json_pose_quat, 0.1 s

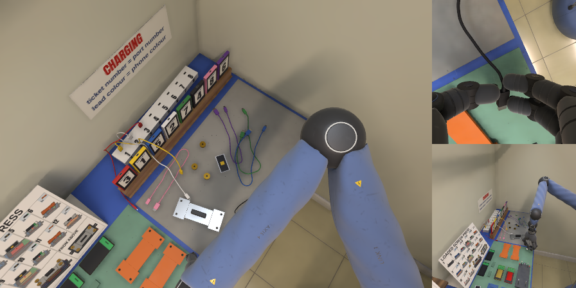R 485 -541 862, 0 0 -100, -21 98 0, 5, tips 0 -16 158, 15 8 161, -15 15 160. Base. Camera 427 -610 1880, -8 -35 -94, -98 19 1
{"arm": {"position": [0.485, -0.541, 0.862], "rotation": [0.003, 0.106, -0.994, 0.001], "gripper": 0.005, "thumb": [0.000, -0.016, 0.158], "index": [0.015, 0.008, 0.161], "middle": [-0.015, 0.015, 0.160]}, "base": [0.000, 0.000, 0.000]}

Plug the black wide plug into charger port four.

{"arm": {"position": [0.485, -0.540, 0.844], "rotation": [0.002, 0.106, -0.994, 0.001], "gripper": 0.000, "thumb": [0.000, -0.014, 0.156], "index": [0.015, 0.004, 0.159], "middle": [-0.015, 0.013, 0.159]}}
